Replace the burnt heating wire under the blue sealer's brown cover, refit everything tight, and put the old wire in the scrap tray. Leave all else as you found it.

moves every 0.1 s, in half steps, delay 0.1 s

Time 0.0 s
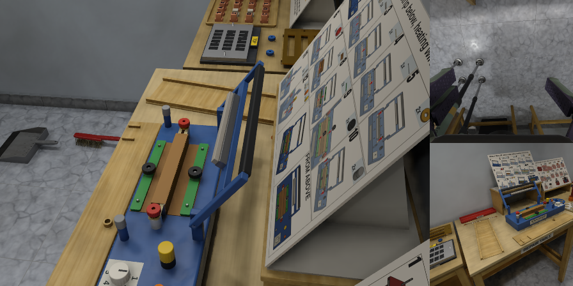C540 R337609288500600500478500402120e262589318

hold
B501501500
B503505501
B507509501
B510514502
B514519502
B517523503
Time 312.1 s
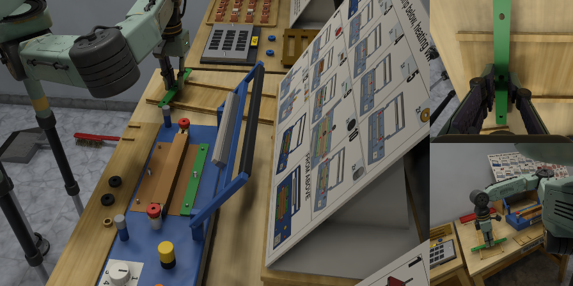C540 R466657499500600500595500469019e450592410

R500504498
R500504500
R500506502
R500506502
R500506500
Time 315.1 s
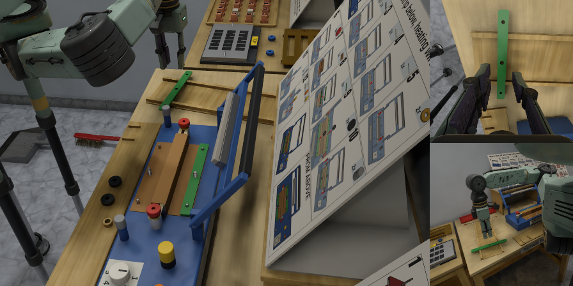C540 R466639499500600500596500471032e448586411

R512462445
R510482426500498500500
R508498418500498500500e448526448
R509502414498496500500
R512502408e431512452
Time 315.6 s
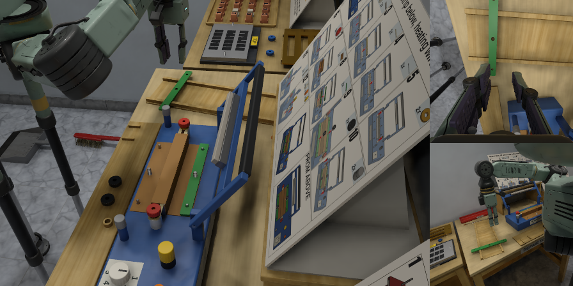C540 R469630484500600501597500474032e437588402

R512500408498498500500e421498460
R511498404500496500500e422502462
R512498406e423492471
R514498409498498500500e431494479
R513498411498496500500e444506484
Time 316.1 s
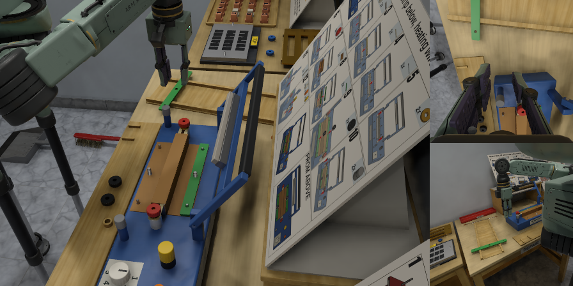C540 R472630459500600501597500477032e417590390

R514496409e441492489
R513500413498498500500e446490492
R511500414498496500500
R511500414e465506492
R510498416498498500500e461480500
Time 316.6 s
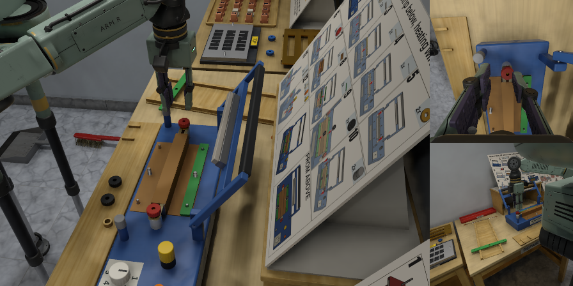C540 R475629434500600500598500480032e402591387

R512498419498498500500e469482501
R512500425500496500500
R517504424
R518510428498498500500e497512495
R523524442498498500500
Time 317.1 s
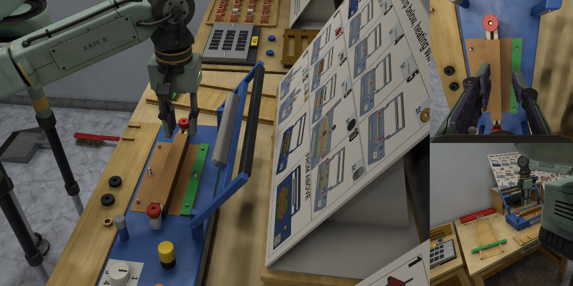C540 R479629412500600501599500483032e396591386

R526536455498498500500
R521544470498498500500
R514544481
R508546493e499518496
R502542500500498498500
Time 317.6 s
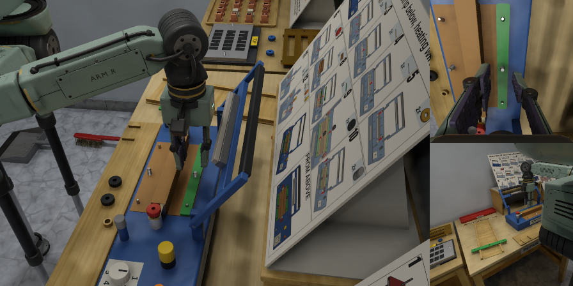C540 R484639400499600500599501484032e398597384

R500524502
hold
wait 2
R500500500
R500502502
R500504502
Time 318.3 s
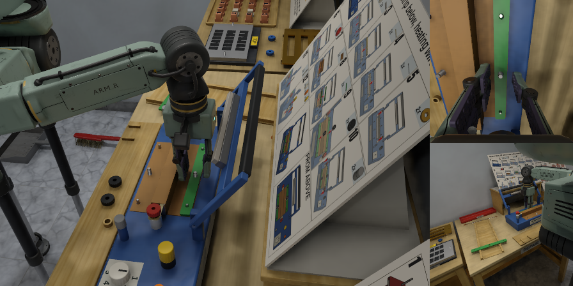C540 R485645401500600500599500485032e397599384

R500504502
R500504502
R500506500
R500506500
R500506500
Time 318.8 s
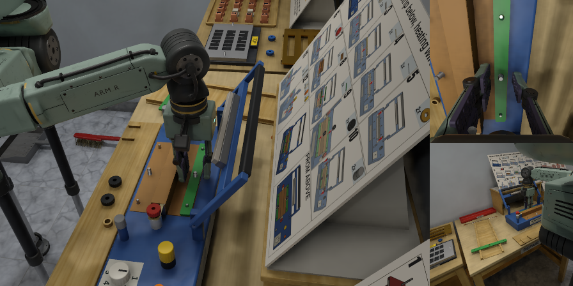C540 R485646401500600500599500485032e397600383

R500506502
R500506502
R498504502
R498504500
R500504500
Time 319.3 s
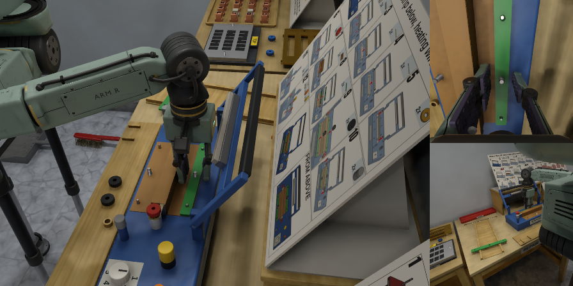C540 R484647401500600500599500485032e397601383

R500500500
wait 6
R500498500500500500481
hold
hold
hold
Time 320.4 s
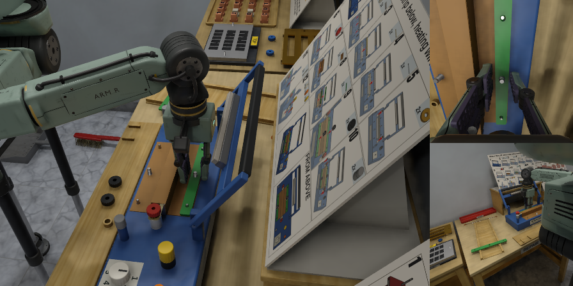C540 R484647401500600500599500485022e397601383

hold
hold
R500500500500500500493
R500500500500500500504
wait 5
R500496500
R500492500
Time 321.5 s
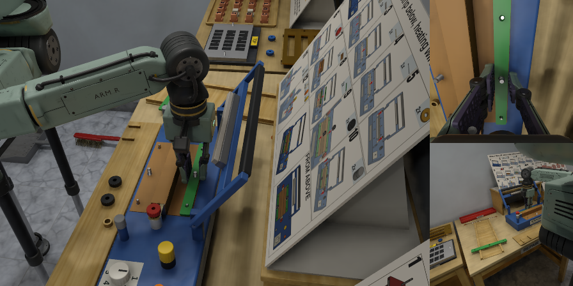C540 R484647401500600500599500485019e397601383

R500490500
R500490500
R502490500
R500490500
R500490500
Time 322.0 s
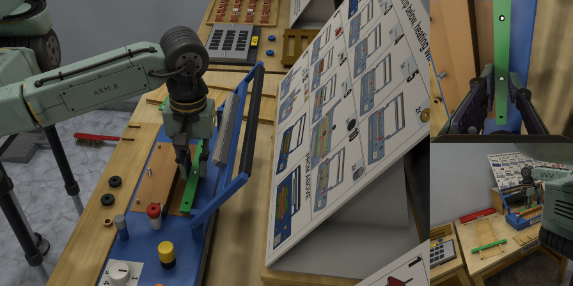C540 R484645401500600500599500485019e397600383

R500490500
R500490500
hold
hold
hold
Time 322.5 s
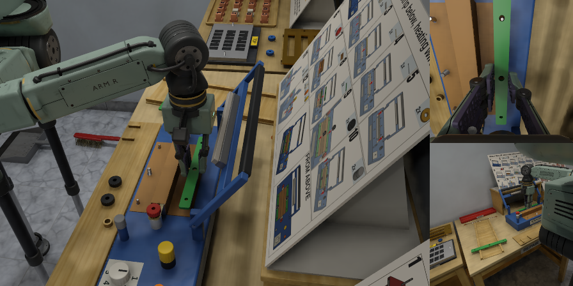C540 R484642401500600500599500485019e397599384

R500482502
R500462502
R499450504498502502500e505468507
R498450510
R493460531500502500500
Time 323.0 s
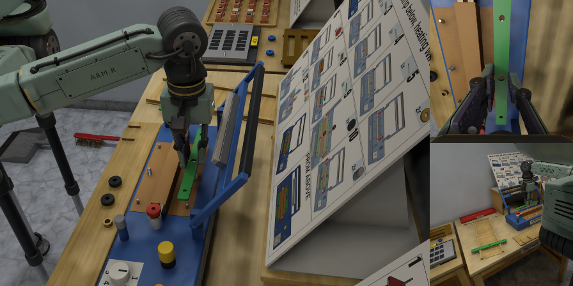C540 R484636402500600500599500485019e398595384

R486474552502504500500e499480506
R481486566
R482494572500504500500
R485496577e509486506
R489498577502502500500
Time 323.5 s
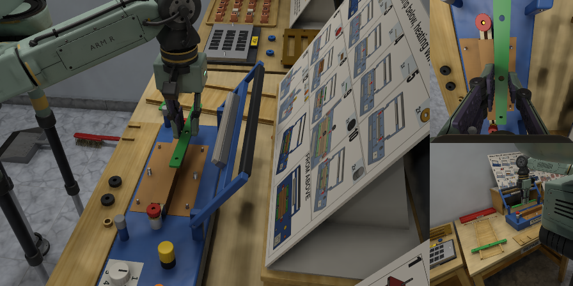C540 R481629416500600499598500482019e398590386

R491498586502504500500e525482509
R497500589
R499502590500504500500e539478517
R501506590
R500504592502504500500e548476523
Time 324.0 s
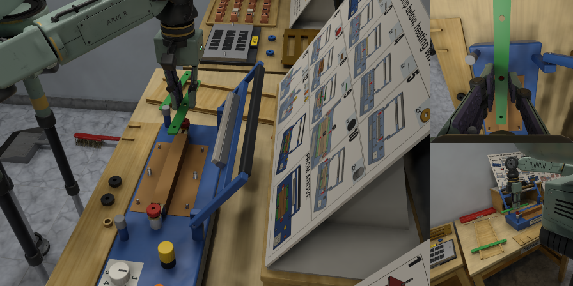C540 R479629439500600499598500479019e406585389

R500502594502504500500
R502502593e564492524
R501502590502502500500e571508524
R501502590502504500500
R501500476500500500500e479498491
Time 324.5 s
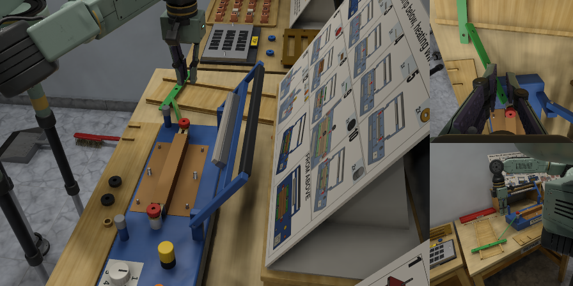C540 R479630465500600499597500476013e422581396

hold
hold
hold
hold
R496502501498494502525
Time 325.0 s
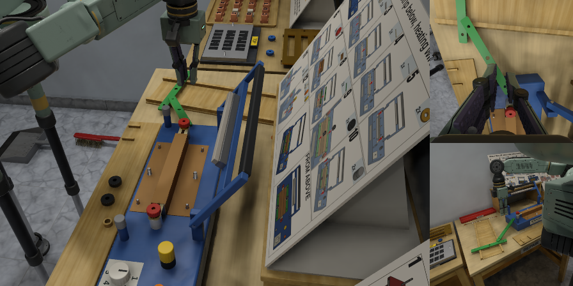C540 R479630462500600499597500476013e420581395

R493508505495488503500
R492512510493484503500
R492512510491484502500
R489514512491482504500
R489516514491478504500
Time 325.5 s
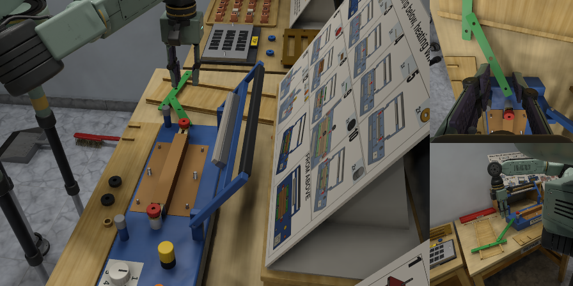C540 R477632464498600494599501486037e423581396

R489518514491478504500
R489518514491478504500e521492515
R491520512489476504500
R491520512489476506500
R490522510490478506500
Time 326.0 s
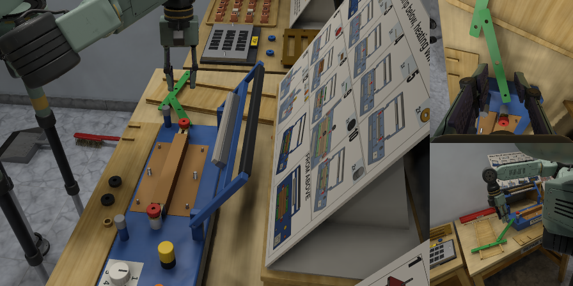C540 R474637467497599484600505508038e429580400

R490522508491478504500
R495522503491480504500
R497522497493482503500
R497520493496490501500
R497516493
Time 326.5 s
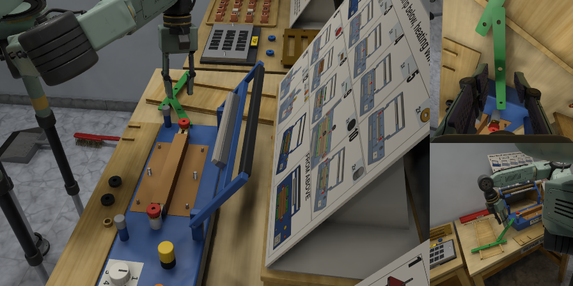C540 R472643469496597475596511527038e435581403

R499514496e497502497
R499514496
hold
hold
hold
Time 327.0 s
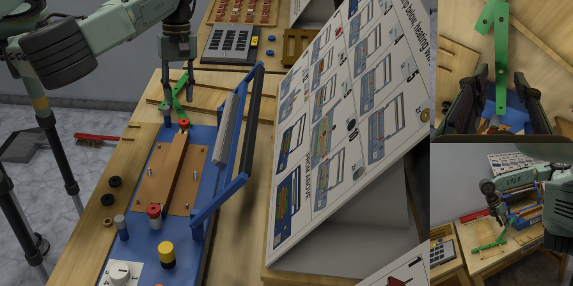C540 R472647467496596474595511528038e435582402

R500502500
R502508498
R503512497
R501512496
R499510496
R499510496
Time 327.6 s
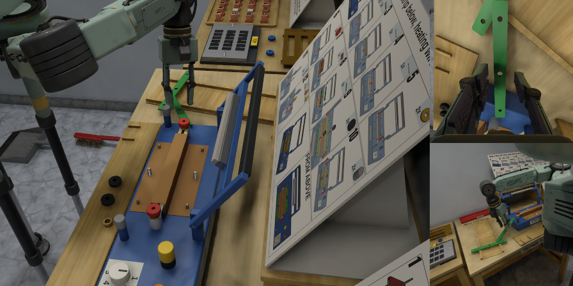C540 R472649467496597474595511528038e435584402

R499510496
R499510496
R499510496
R499510496
R500510498
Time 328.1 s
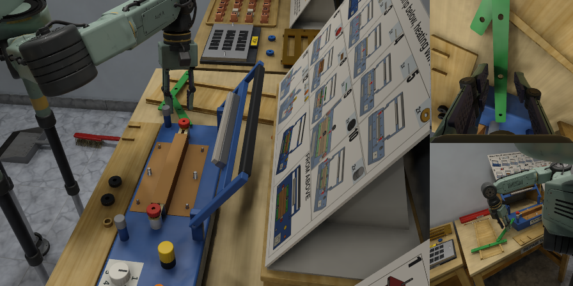C540 R472652466496597474596511528038e434585401

R500506498
hold
hold
R500500500500500500473
hold
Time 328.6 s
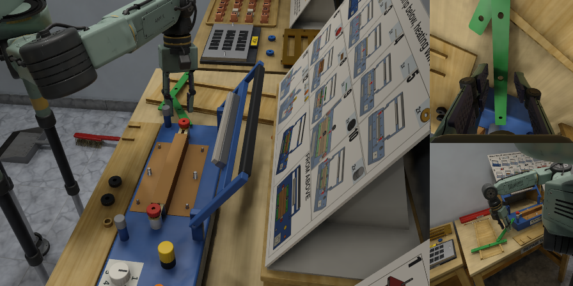C540 R472653465497597474596511528038e434586400

hold
hold
hold
hold
hold
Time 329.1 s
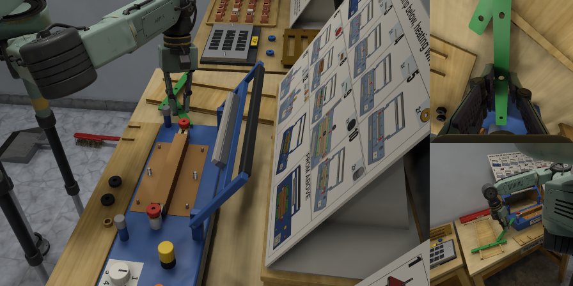C540 R472653465496596474596511528019e434586400

hold
hold
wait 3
R500494500
R498488500
R498486498e494488501
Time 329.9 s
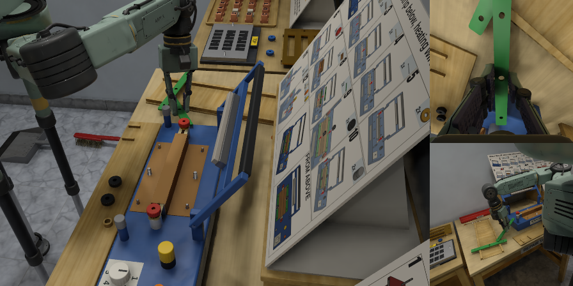C540 R472653465497597474595511528019e434586400

R500484498
R500482500
R500484500
R500486500
R500488502
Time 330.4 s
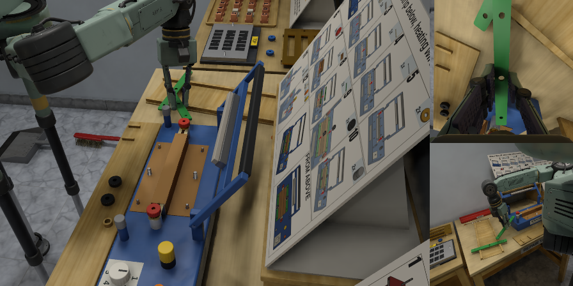C540 R472648465497597474596511528019e433583400

R500492502
hold
hold
hold
R502500509502506498500
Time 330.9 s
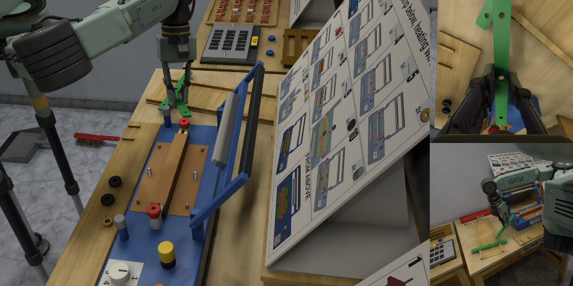C540 R472647465496596474596511528019e433583401

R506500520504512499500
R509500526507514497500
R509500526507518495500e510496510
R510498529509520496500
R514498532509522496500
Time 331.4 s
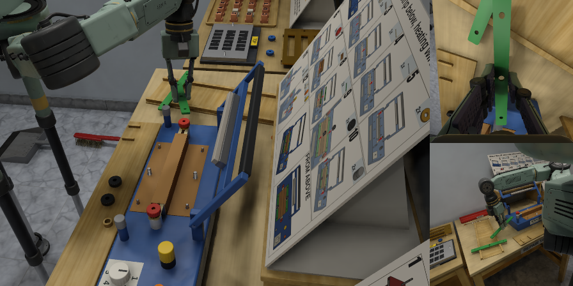C540 R473647471496598479599507515019e435582403

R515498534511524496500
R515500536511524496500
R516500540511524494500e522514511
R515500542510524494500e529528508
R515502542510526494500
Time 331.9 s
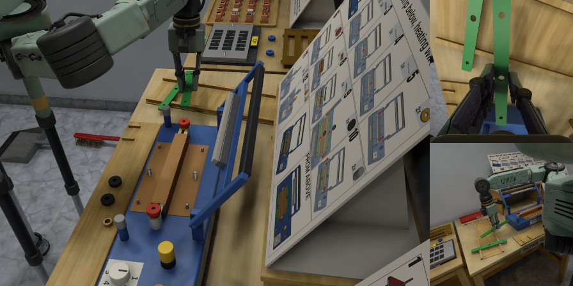C540 R478646481496599490600503493020e440584405

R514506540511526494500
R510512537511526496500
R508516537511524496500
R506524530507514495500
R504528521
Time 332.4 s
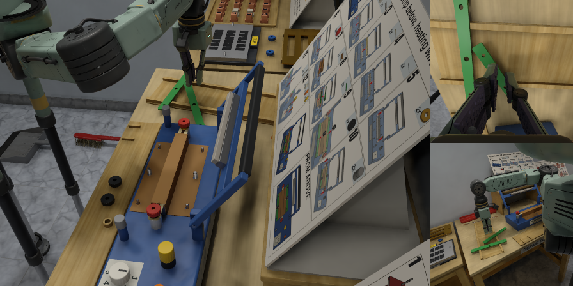C540 R481649492499600499596500470011e446588408

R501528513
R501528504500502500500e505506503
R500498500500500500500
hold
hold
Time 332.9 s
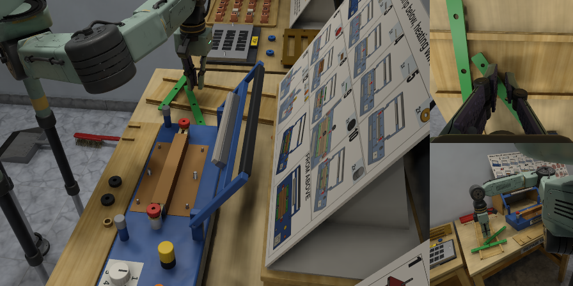C540 R481653494500600500595500470011e448590410

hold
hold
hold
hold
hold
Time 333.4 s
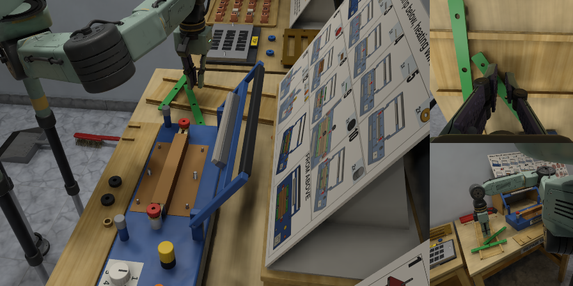C540 R481653494500600500595500470011e448589410

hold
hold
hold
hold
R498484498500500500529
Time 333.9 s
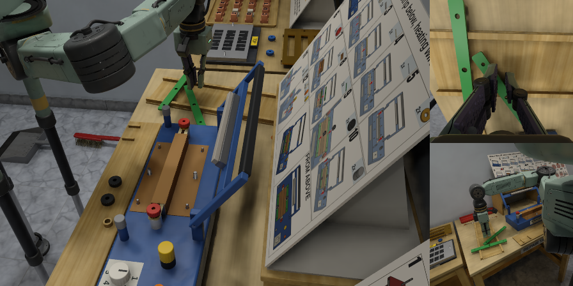C540 R481653494500600500595500470011e448589410

R497466493500498500500
R496454489
R494448489500498500500
R497440487
R496436479500498500500
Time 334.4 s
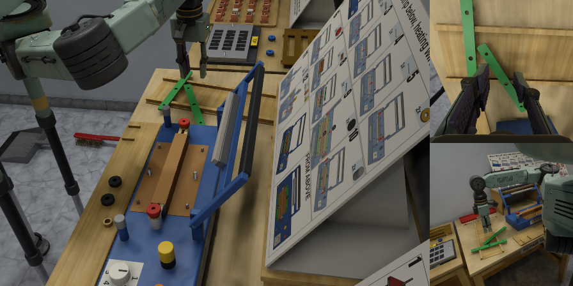C540 R480642492500600500596500471040e445586409

R496446460500496502500e467484481
R496462444500496502500
R497480428500496500500
R497496420e446520455
R494500415498498502500
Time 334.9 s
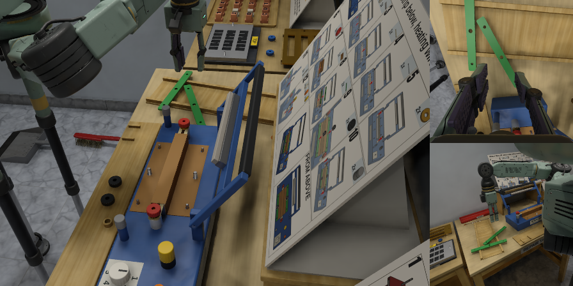C540 R479631477500600500597500474040e435585401

R492494414498496502500
R491494410500496500500e437522462
R491496410500496500500e423500469
R490498408e417488476
R492500408498496500500
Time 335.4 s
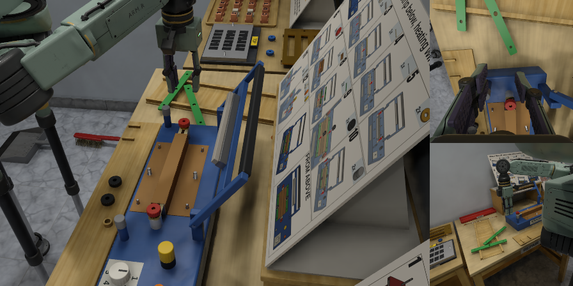C540 R477630453500600501598500478040e417590390

R494500408e432498485
R491500410500498502500e430484491
R490498416500496502500
R493498419498496500500e455510490
R493498421498498500500e456500496
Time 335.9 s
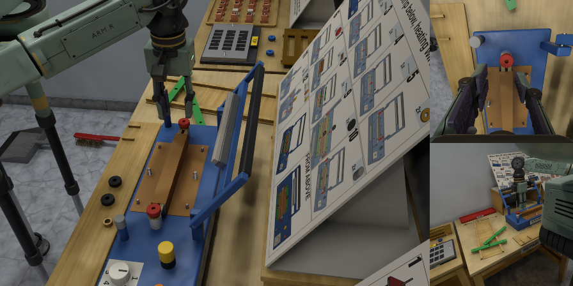C540 R474630428500600501598501481040e399590386

R490496424498498500500e452482504
R493500431498496500500e463486502
R498506436
R498520442500498500500
R497532448500498500500e483520494
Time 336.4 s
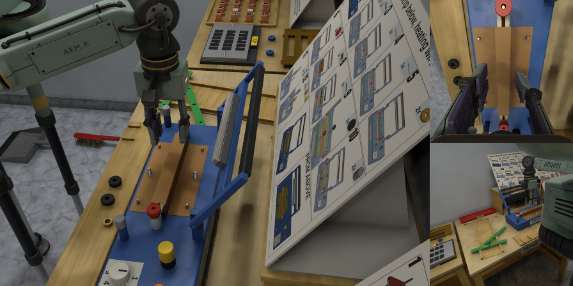C540 R473631408500600500599500484040e389589385

R499536469
R501536488498498500500
R500524498
hold
hold
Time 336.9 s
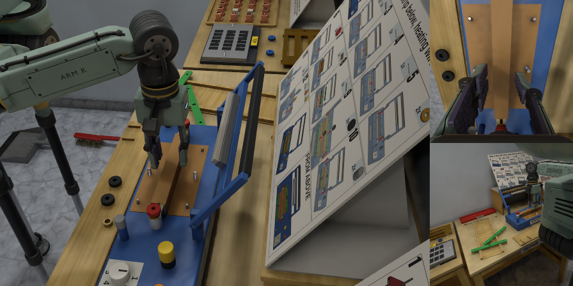C540 R473639403500600500599500485040e386595384

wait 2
R502502500
R500506500
R500510500
R500512500
R500510500
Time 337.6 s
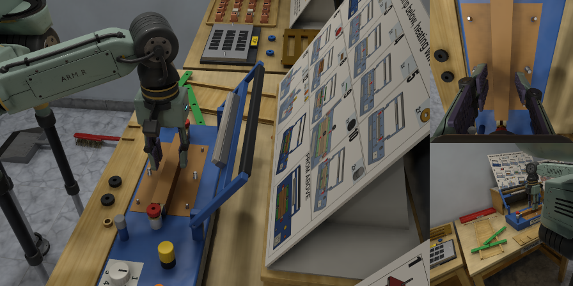C540 R473640403500600500599500485040e386595384

R500510500
R500512500
R500512500
R500512500
R500512500
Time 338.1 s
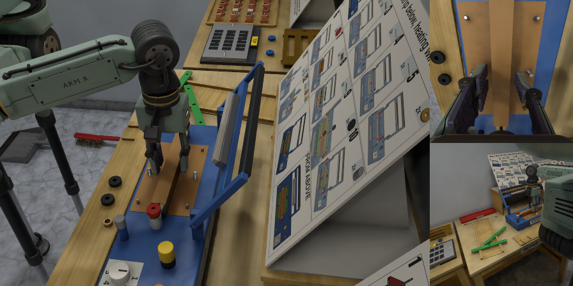C540 R473643403500600500599500485040e386597383

R500512500
R500510500
R500506500
hold
hold
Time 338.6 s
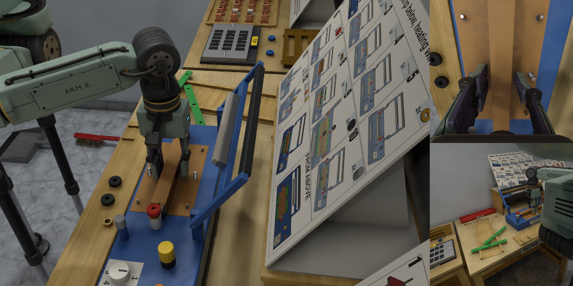C540 R473646403500600500599500485040e386599383

R500500500500500500480
Re500492502
hold
hold
hold
hold
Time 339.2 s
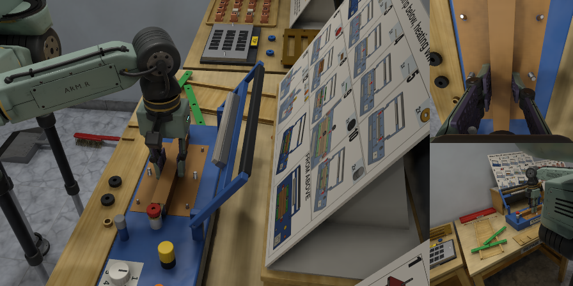C540 R473646403500600500599500485027e386598383

hold
R500500500500500500494
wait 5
R500498500
R500496500
R500492500
